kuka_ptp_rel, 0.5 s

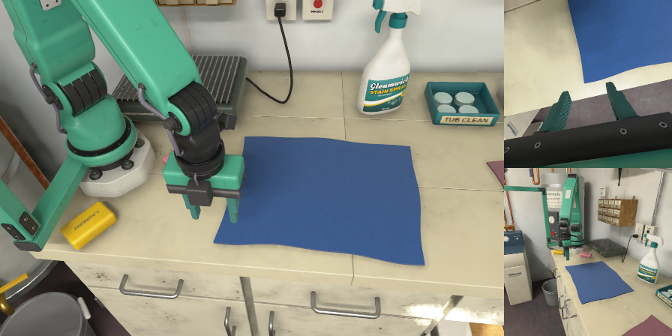R joints 31 8 134 38 -119, 266 -159 961, 0 0 -100, 100 -3 0, 55. Camera 409 -509 1465, -14 66 -74, 99 13 -7

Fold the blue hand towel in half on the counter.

PTP_REL {A1 -1.43, A2 8.33, A3 -0.21, A4 -8.03, A5 -0.44}
